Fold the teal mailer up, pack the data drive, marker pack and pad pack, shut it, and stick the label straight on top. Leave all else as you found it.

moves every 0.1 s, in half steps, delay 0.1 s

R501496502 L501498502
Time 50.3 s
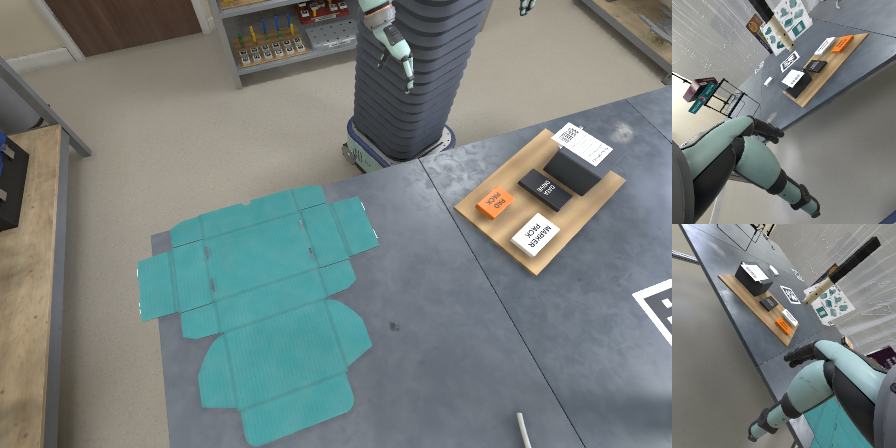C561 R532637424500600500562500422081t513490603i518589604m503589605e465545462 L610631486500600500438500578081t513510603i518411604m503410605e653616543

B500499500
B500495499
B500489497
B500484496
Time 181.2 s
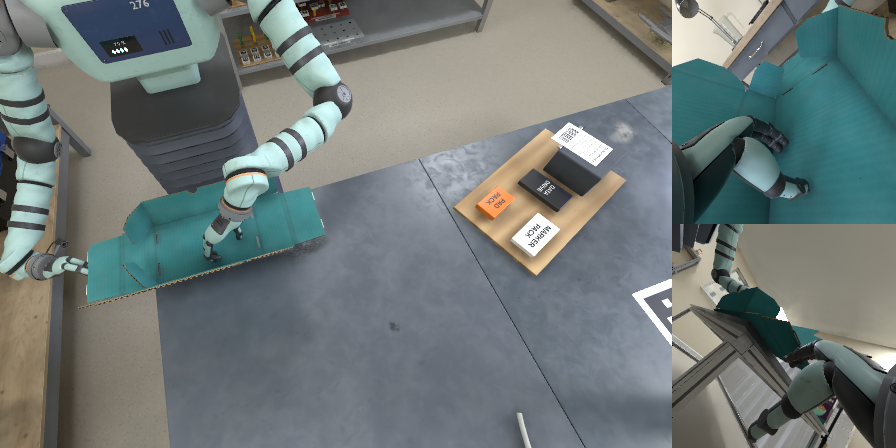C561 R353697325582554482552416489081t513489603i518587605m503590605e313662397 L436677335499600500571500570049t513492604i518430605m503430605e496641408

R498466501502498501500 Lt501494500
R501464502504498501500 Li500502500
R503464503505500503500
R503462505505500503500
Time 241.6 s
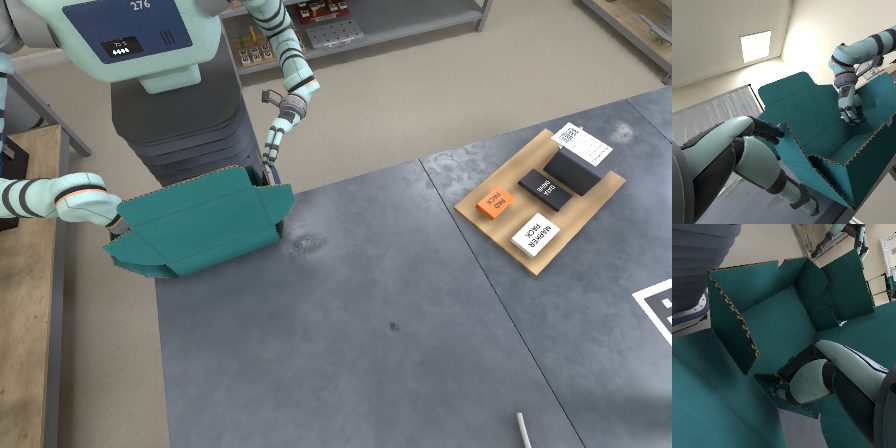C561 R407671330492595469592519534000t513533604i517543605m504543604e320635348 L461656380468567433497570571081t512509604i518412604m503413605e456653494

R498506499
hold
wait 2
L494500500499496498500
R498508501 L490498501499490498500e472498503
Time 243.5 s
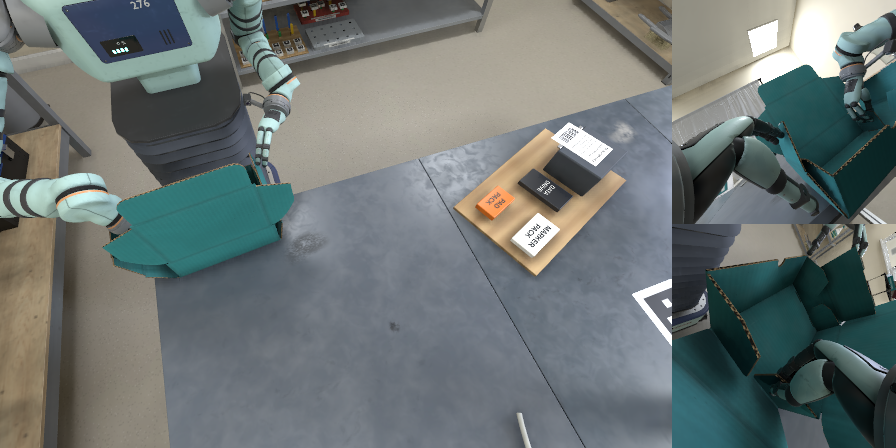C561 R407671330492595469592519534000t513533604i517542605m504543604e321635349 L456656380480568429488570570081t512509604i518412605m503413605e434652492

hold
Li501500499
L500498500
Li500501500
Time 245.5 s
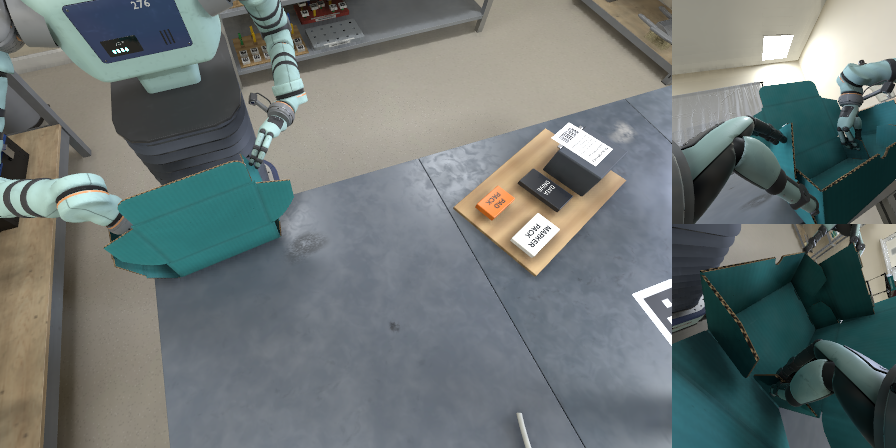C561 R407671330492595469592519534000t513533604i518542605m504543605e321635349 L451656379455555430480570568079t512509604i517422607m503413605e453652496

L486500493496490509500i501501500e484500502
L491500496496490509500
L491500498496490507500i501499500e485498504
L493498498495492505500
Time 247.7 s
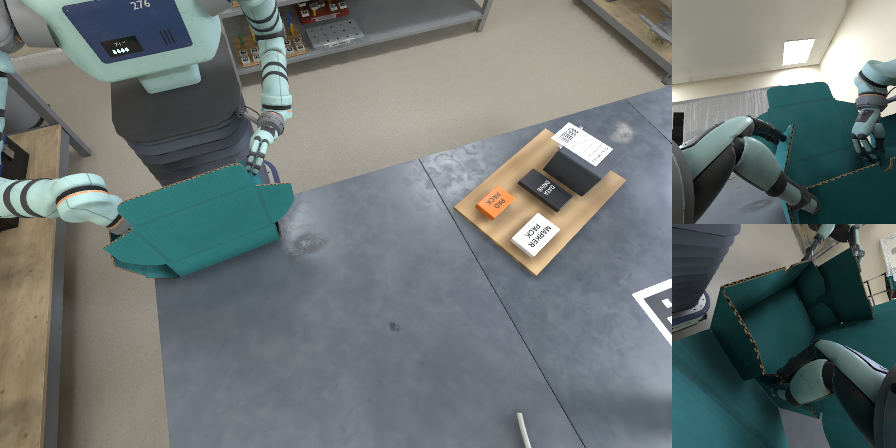C561 R407671330492595470592519534000t513533604i518542605m504543604e321635348 L449657373462545419466575558080t513509604i517420606m503413605e449654493

L501498496496498493500t499499500i500503501e492504494
Rm500496498 L501498496496498493500i500501500
L503498495497498495500t498498500e492504494
L502500493497498495500e496504493
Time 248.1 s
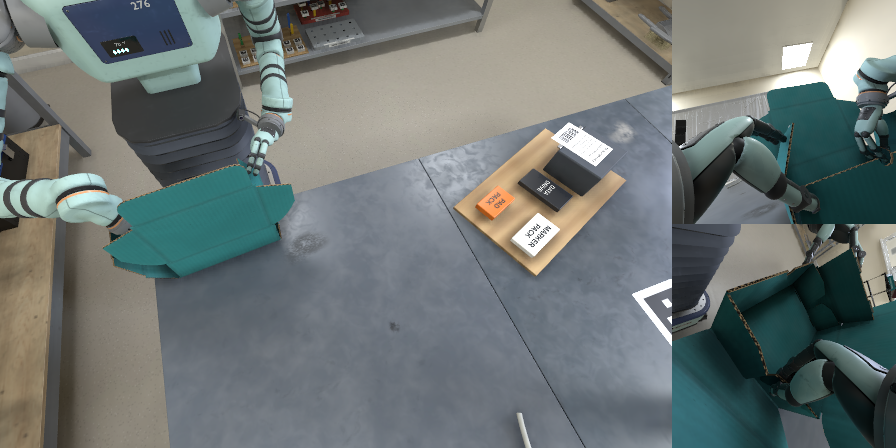C561 R407671330492595470592519534000t513533604i518542605m504543604e321635348 L450657372465544417469578554079t514508603i517421607m503413605e447655492

L501500496497498497500t498498500
Lt498497500
L498498501499500498500
Lt499497501i501501500
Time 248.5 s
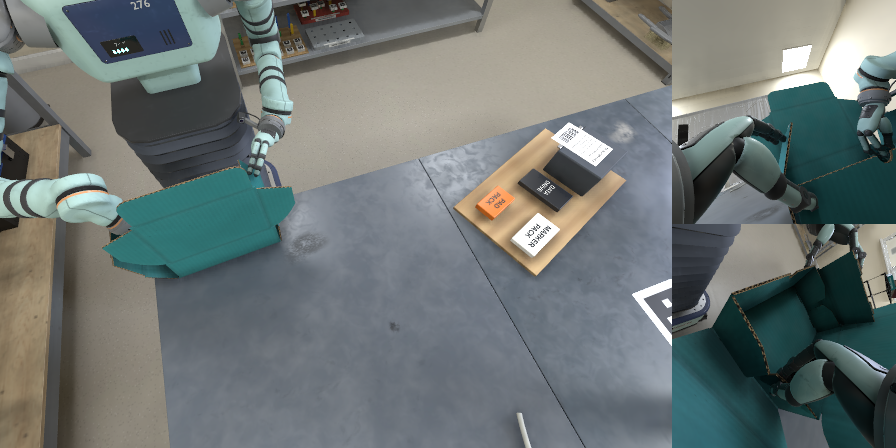C561 R407671330492595470592519534000t513533604i518542605m504543604e321635348 L450657372467543416470580552077t513506603i517420606m503413605e445656491

hold
hold
Lt499498500i501502501
hold
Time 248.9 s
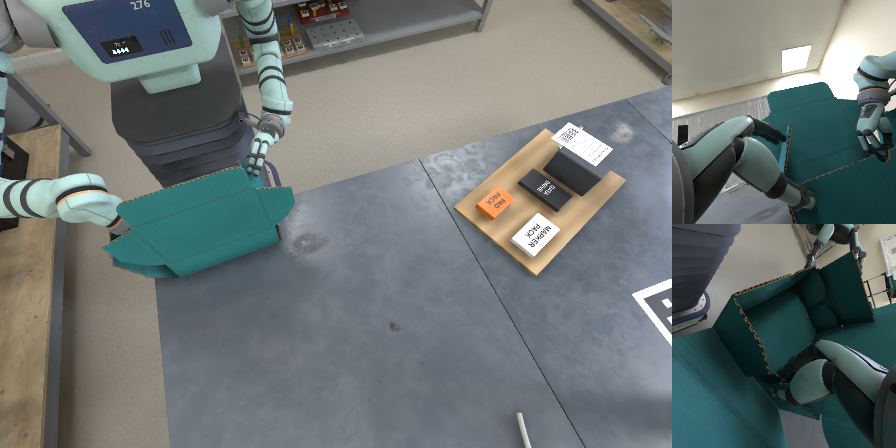C561 R407671330492595470592519534000t513533604i518542605m504543604e321635348 L450657372468543416471580552077t513505604i517420606m503413605e445655491

Ri497477486m500497499
Li501502500
hold
R498506501501500502500 Li501501500
hold
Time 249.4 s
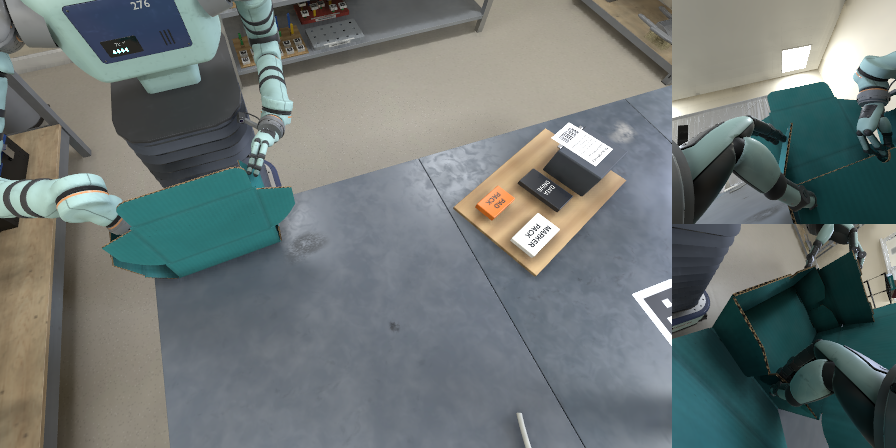C561 R407671330492595470592519534000t513533604i518542605m504543604e321635348 L450657372468543416471580552076t513505604i517420606m503413605e445655491

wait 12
Lt500499500
hold
hold
Li500502500
hold
hold
Li500503501
hold
R498508501
Li501502500
hold
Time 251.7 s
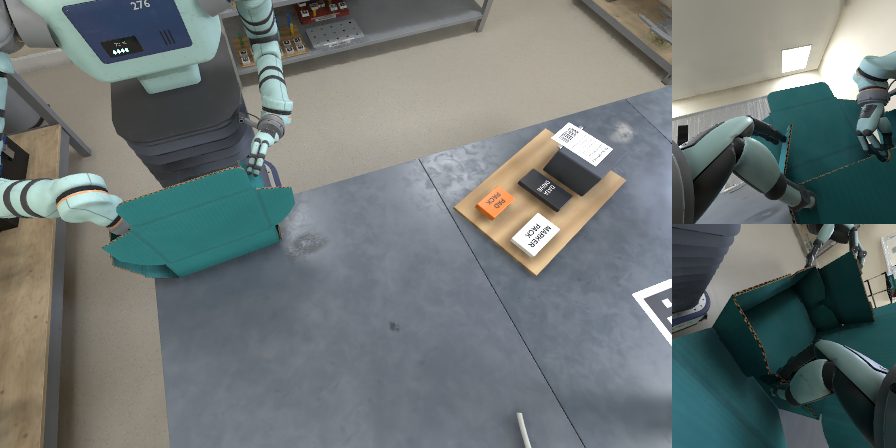C561 R407671330491595470592519533000t513533604i518542605m504543604e321635348 L450657372468543416471580552075t513505604i517421607m503413605e445655491

Li501501500
hold
Lt499499500
hold
hold
Lt499499500
hold
Li500502500
hold
hold
Li500504501
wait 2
Li501503500
Li501502500
hold
Li500503501
Rm500498499
hold
Li501502500
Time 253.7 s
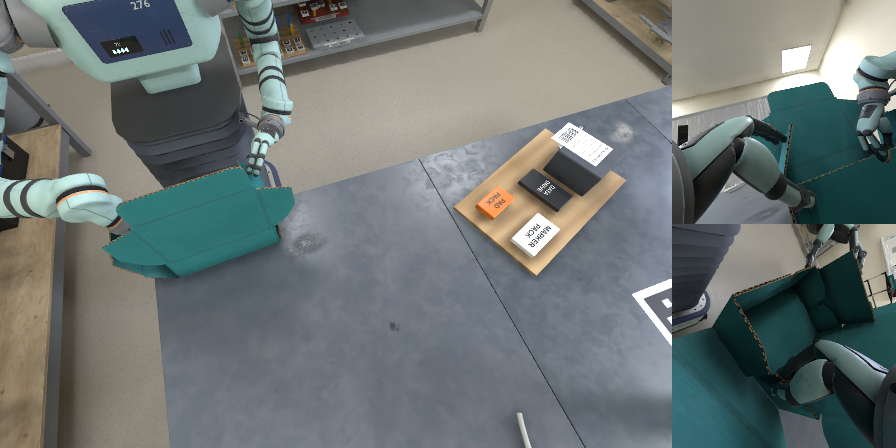C561 R407671330491595470592519533000t513533604i518542605m504543604e321635348 L450657372468543416471580552075t513505604i517422607m503413605e445655491

hold
Li501501500
Li500501500
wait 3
R498508501 Li500502501
R498510501
Li500502500
Li501501500
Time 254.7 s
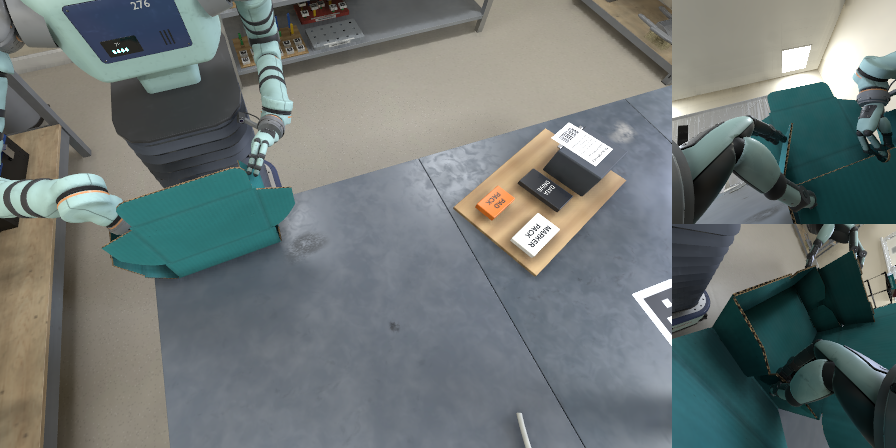C561 R407671330491595470592519533000t513533604i518542605m503543604e321635348 L450657372468543416471580552075t513504604i517422607m503413605e445655491

L499498498i501500500
R498510501 Li501500500
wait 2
Li500499500
R498512501 L500498500499502498500e517500502
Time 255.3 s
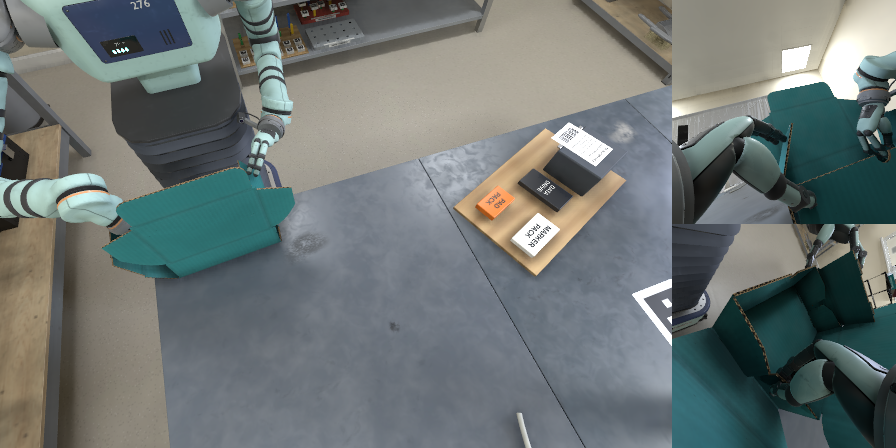C561 R407671330491595470592519533000t513533604i518542605m503543604e321635348 L450657372468543416471580552075t513504604i518421607m503413605e445656491

L498498499501504496500t500499500
Ri497479488m501492496 L497498497503506495500
L497498497504506493500
L497498497504506491500
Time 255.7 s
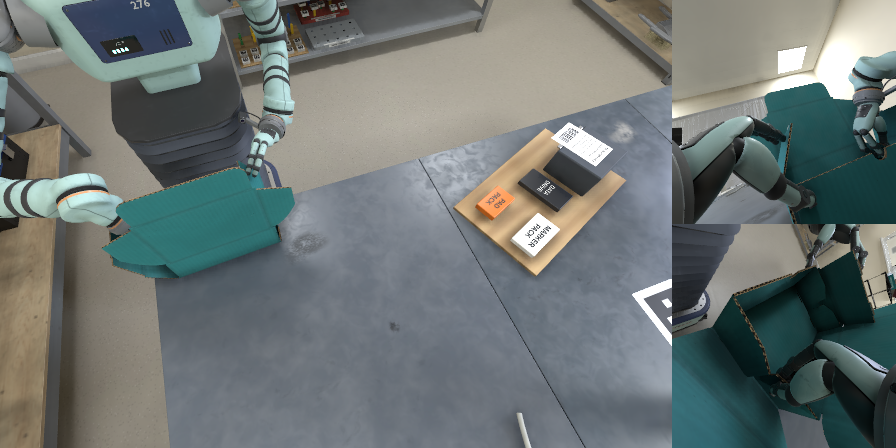C561 R407671330491595469592519533000t513533604i518542605m504542604e321635348 L450657371466545417475580554075t513504604i517420606m503413605e451656491

L495498497504508491500i501500500
L495498497504508493500t500499500
L495498497504508493500
L495498495504508491500
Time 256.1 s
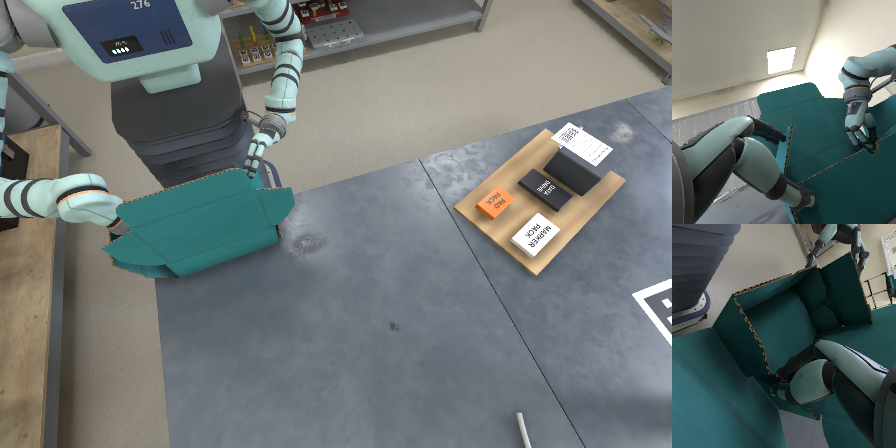C561 R407671330491595469592519533000t513533604i518542605m505542604e321635348 L449657371465550421483580558075t514504604i517419606m503413605e464654491

L495498495503508489500i502500500
L495498497504508491500
L495498497504508491500
L495500495503510489500
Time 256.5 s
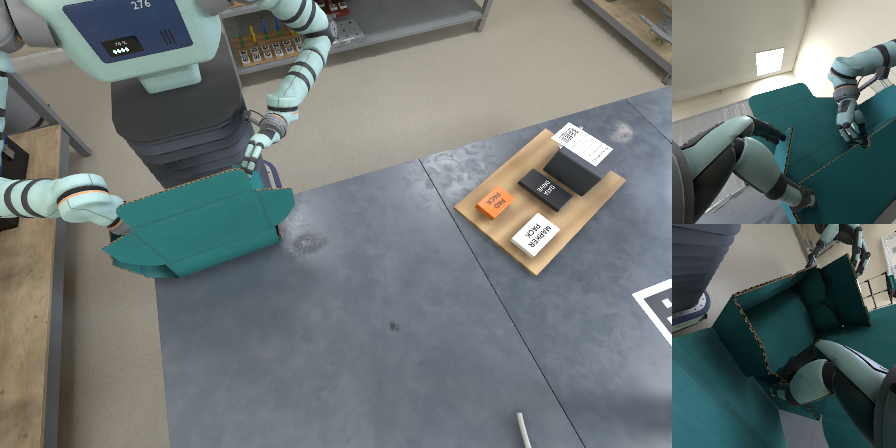C561 R407671330491595469592519533000t513532604i518542605m505542604e321635348 L449657370464554424491579561076t514504604i517419606m503413605e486649486

L495500495505510488500
L495500495505510488500i501501500
L495502495504510491500
L493500496506510490500t499500500i501502500
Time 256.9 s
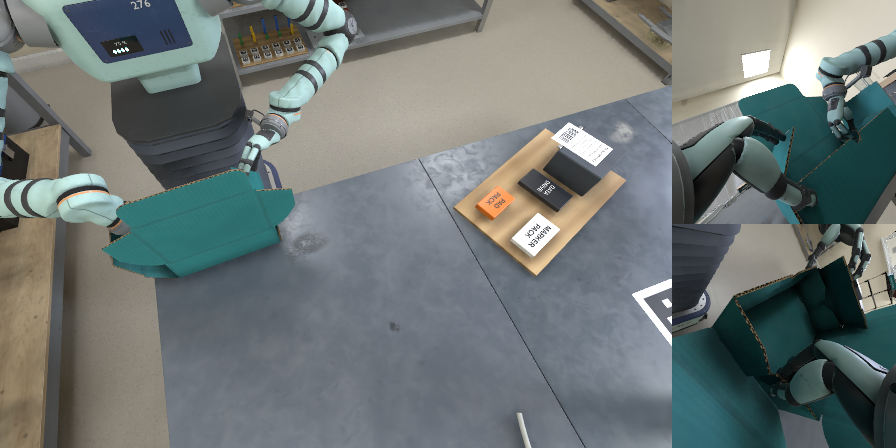C561 R407671330491595469592519533000t513532604i518542605m505542604e321635348 L448657370464559428501578563075t515504604i517419606m503413605e500643478

L493500496508508490500
L495502495508508490500i501503501
L495502495508508492500
L495502495508508492500i501503501
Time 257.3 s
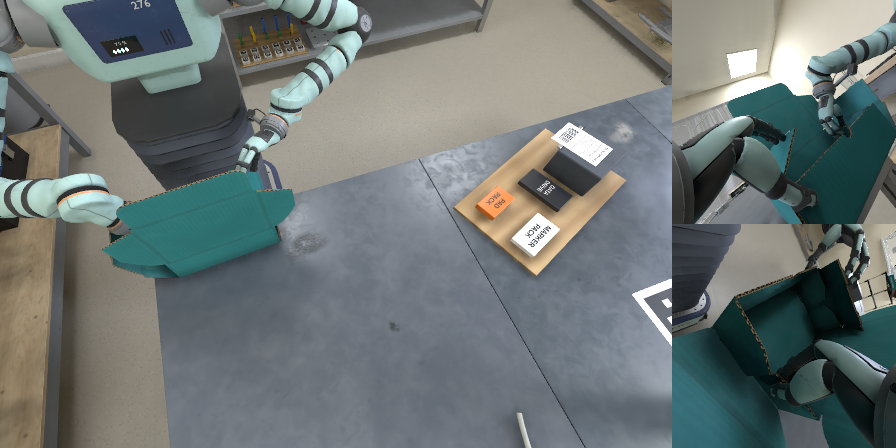C561 R407671330491595469592519533000t513532604i518542605m505542604e321635348 L447658369464565433511574567075t515504604i517419606m503413605e509636471

L495504495508506492500
L495504495509506494500i501503500
L495506495509506494500
L493506496509506494500
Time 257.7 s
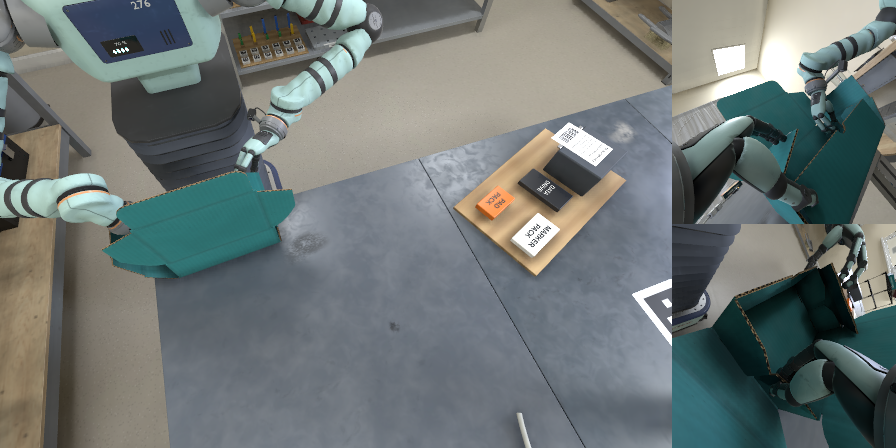C561 R407671330491595469592519533000t513532604i518542605m505542604e321635348 L447659369465571439517569570075t515504604i518421606m503413605e516631463

L493506496509506494500i501504501
L495506495509506494500
L495504497507506494500t498500500i500505501
L495504497505506495500i500503501
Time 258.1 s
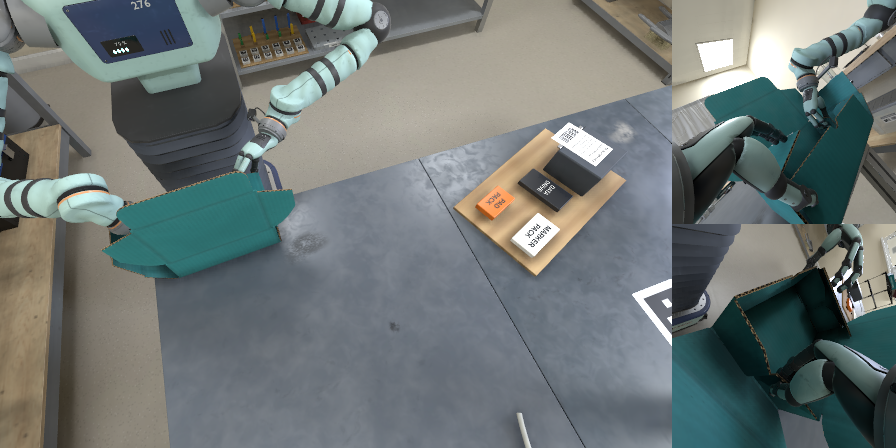C561 R407671330491595469592519533000t513532604i518542605m505542604e321635348 L446661368466576444522564573074t515504604i518422607m503413605e519626457

Li500502500
Li501501500
Li501500500
Lt498499500i501501500
hold
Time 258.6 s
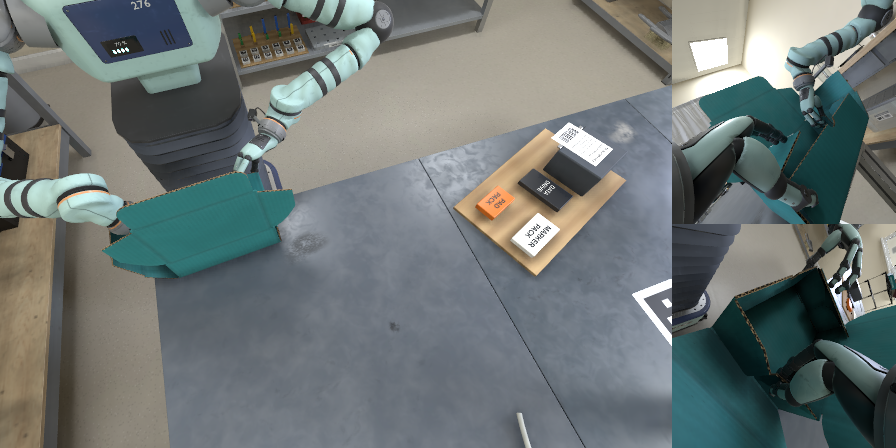C561 R407671330491595469592519533000t513532604i518542605m505542604e321635348 L446661368466577446525562574074t515504604i518422607m503413605e520625454

Li500501500
hold
Li500502501
hold
Li500501500
hold
Li501499500
Li501499500
hold
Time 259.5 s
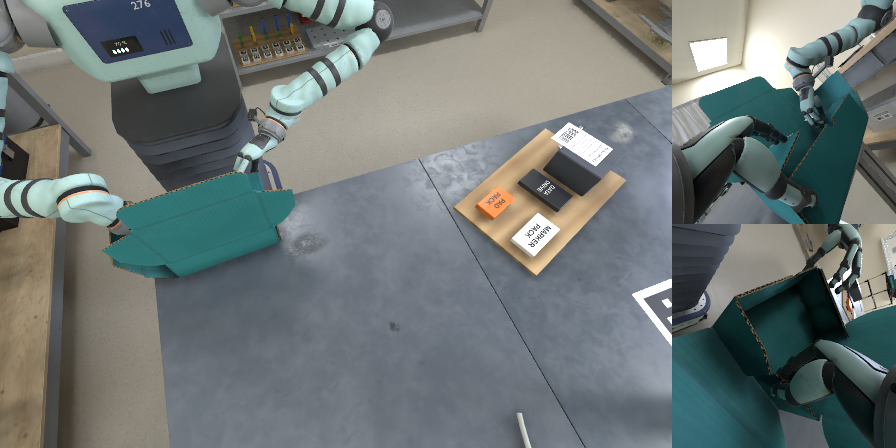C561 R407671330491595469592519533000t513532604i518542605m505542604e321635348 L446661368466577446526562574074t515504604i517421607m503413605e520625454

hold
Lt498499500
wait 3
Li500500499
hold
hold
Li500501501
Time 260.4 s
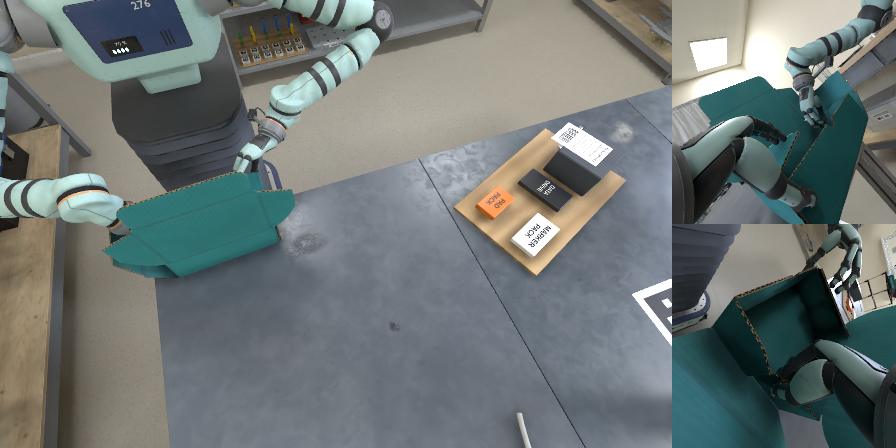C561 R407671330491595469592519533000t513532604i518542605m505542604e321635348 L445661368466577446526562574075t515504604i518420606m503413605e520625454

Li500502501
Li500503501
Li500504501
Lt498499500i500504501
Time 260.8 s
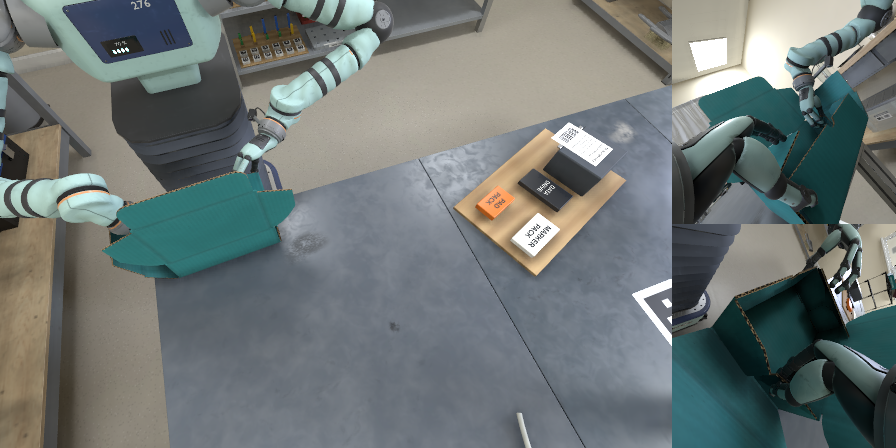C561 R407671330491595469592519533000t513532604i518542605m505542604e321635348 L445661368466577446526562574075t515504604i517420606m503413605e520625454

hold
hold
hold
Li500502500
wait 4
L498502499505500497500
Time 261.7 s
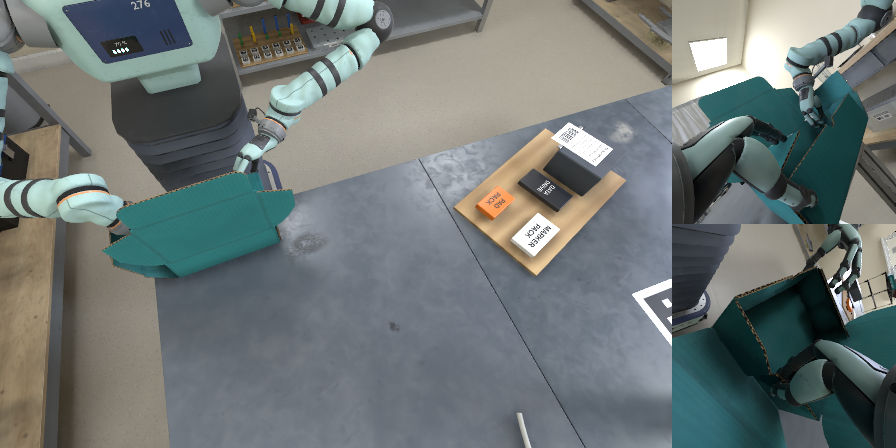C561 R407671330491595469592519533000t513532604i518542605m505542604e321635348 L445661368466577446526562574075t515504604i517421606m503413605e520625454

L497504497509500495500
L497504495509500495500t498500500i500503501
L497506495509502495500i500503501
L497506495511502495500
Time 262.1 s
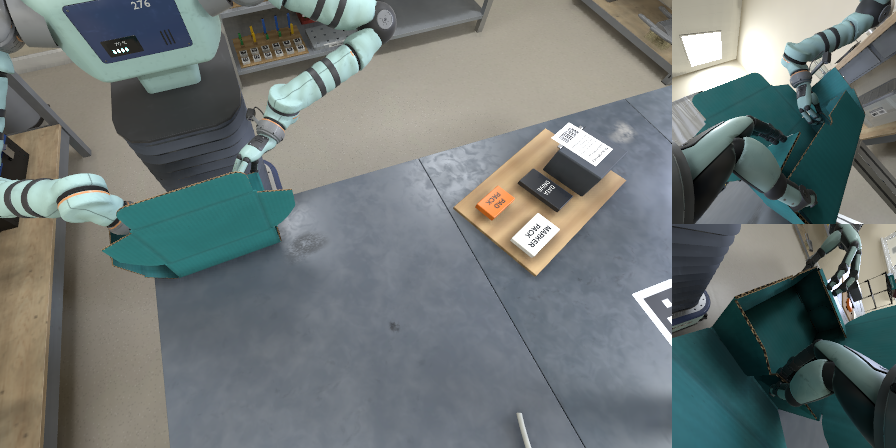C561 R407671330491595469592519533000t513532604i518542605m505542604e321635348 L445662368468581450527558577074t514504604i517421607m503413605e522623450

L497506495513500494500i500501500
L497506495513500494500
L498506494513500494500i500499500
L499506496513500494500i500499500
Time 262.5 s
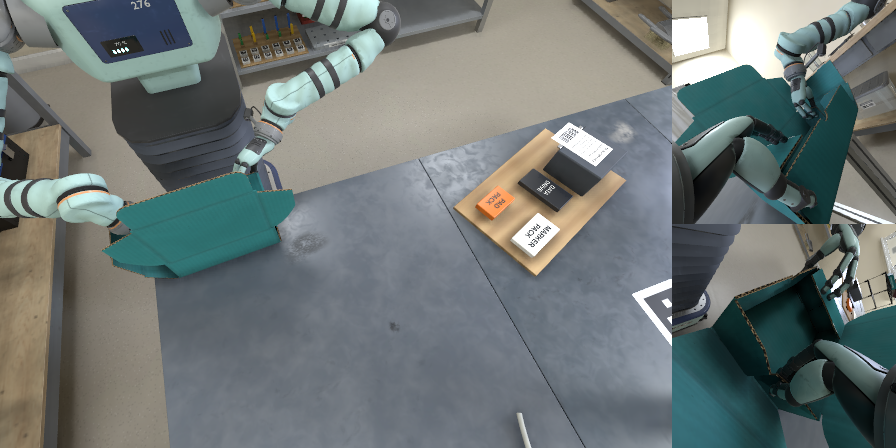C561 R407671330491595469592519533000t513532604i518542605m505542604e321635348 L445664367471586457529550581074t514504604i517422607m503413605e523619444

L499506496512500492500
L499506496512498492500i500500499e503482464
L499506496511494495500t499499500
L501506496511494495500i499499500
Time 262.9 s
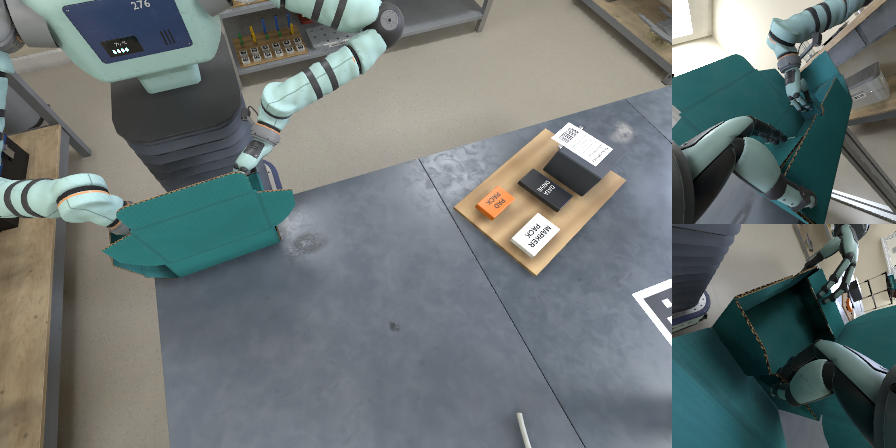C561 R407671330491595469592519533000t513532604i518542605m505542604e321635348 L445665366475590465530541586075t513504604i518421607m503413605e524616437

L501506496511494495500t500499500i499502501
L501504496509494495500
L501504498509494495500i499502500
L501506498509494495500i499500500
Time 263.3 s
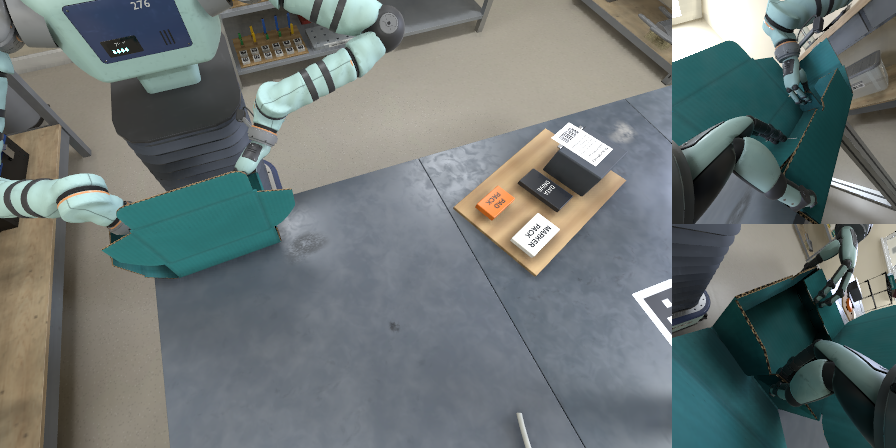C561 R407671330491595469592519533000t513532604i518542605m505542604e321635348 L445667366480593471527534590075t514504604i517420607m503412605e524615433

L501504498508496498500
L501502498506498498500
hold
Li500500499
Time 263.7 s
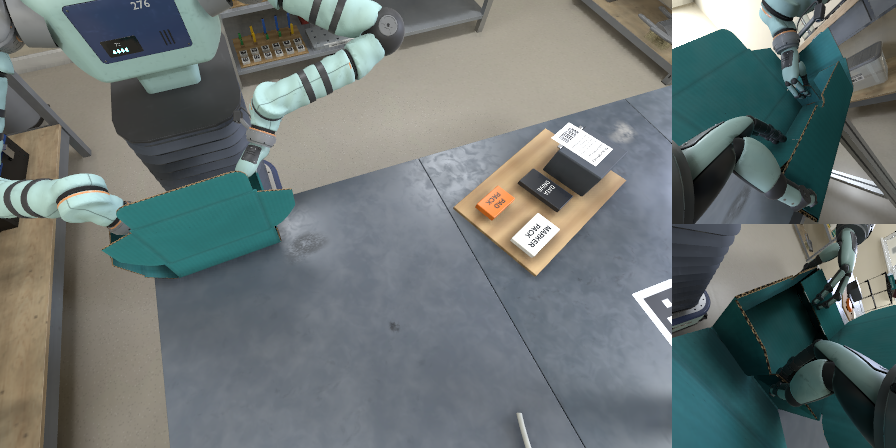C561 R407671330491595469592519533000t513532604i518542605m505542604e321635348 L445668366483595475525529592075t514504604i517420607m504412605e523614430

Li501499499
Lt500500499
Lt500500499i501495500
Lt499500500i500494499m499502500
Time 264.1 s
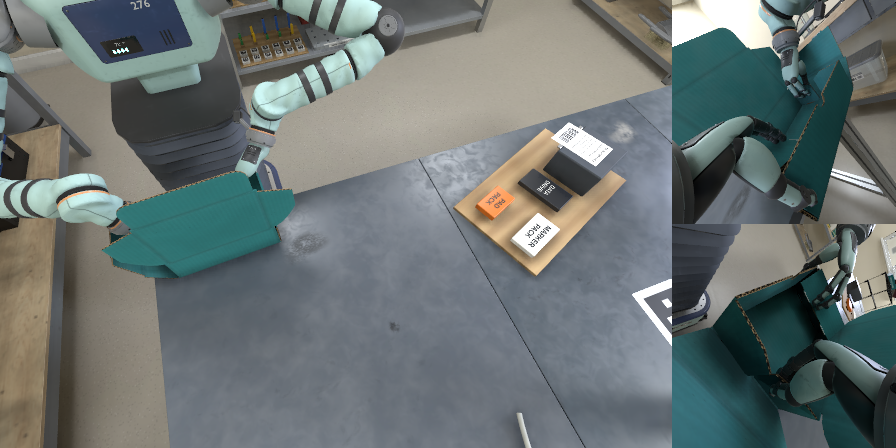C561 R407671330491595469592519533000t513532604i518542605m505542604e321635348 L446668365483595476525528593076t515504603i518419606m504412605e523614430

Lt499500500i500495499
hold
hold
Lm499502501
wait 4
Lm499503500
hold
hold
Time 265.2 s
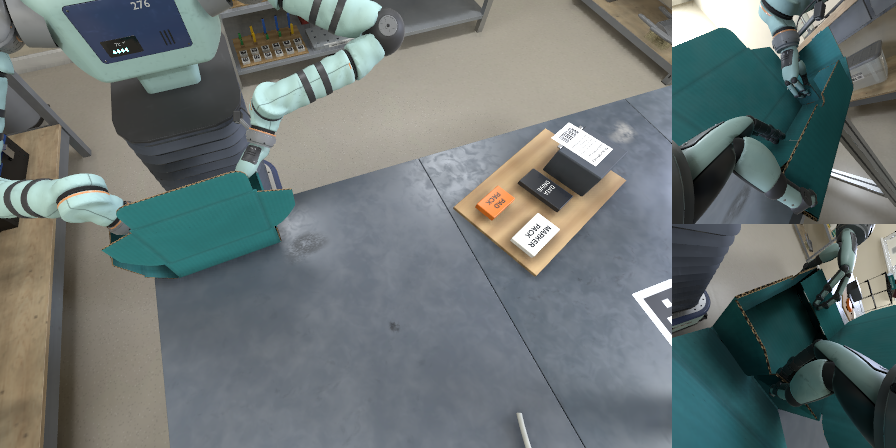C561 R407671330491595470592519533000t513532604i518542605m505542604e321635348 L445668365483595476525528593078t514504603i518415606m504412605e523614430

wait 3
Lm498503501
hold
hold
Lm499503501
hold
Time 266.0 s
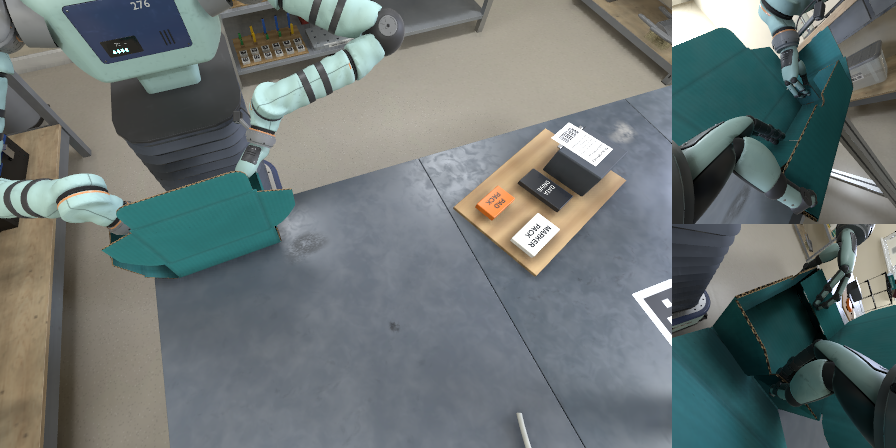C561 R407671330491595470592519533000t513532604i518542605m505542604e321635348 L445668365483595476525528593078t514504603i518415605m503412605e523614430

hold
hold
hold
hold
Lm500503500
hold
hold
hold
hold
Lm499502500
hold
hold
Lt499500500
hold
Lm500503500
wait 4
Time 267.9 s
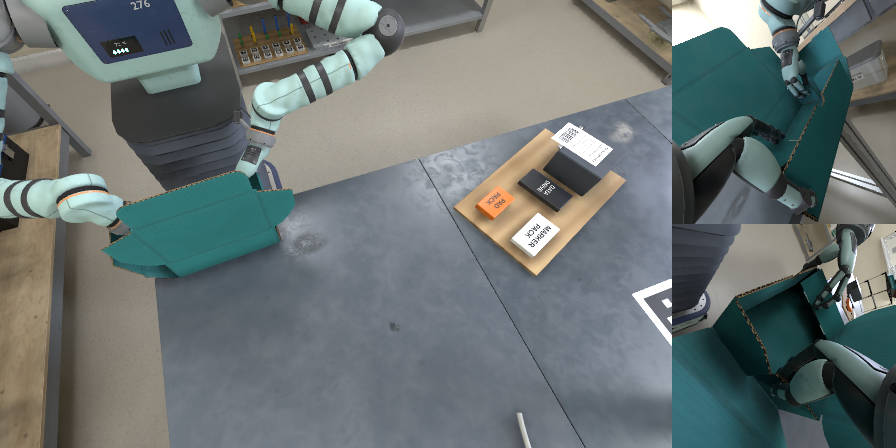C561 R407671330491595470592519533000t513532604i518542605m505542604e321635348 L445668365483595476525528593078t514504603i518414605m503412605e523614430

hold
hold
hold
hold
Lt498499500m499502501
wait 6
Lm500502500
Le501488489
L501498502501504498500e505472480
L501498504501510498500e506462476
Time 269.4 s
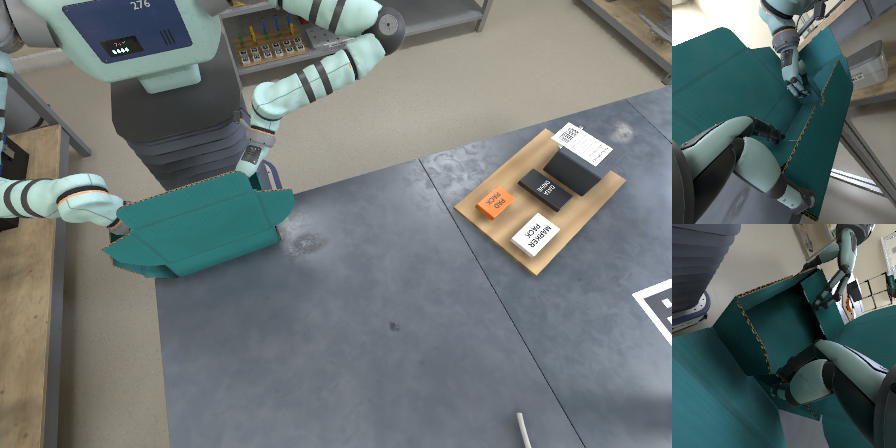C561 R407671330491595469592519533000t513532604i518542605m505542604e321635349 L446668366483595476526528592078t514504603i518414605m503412605e523614429

L501498504503510497500e504460476
L503498503503510497500e502460477
L503498503503512497500e502458477
L503498503503512495500e500460475
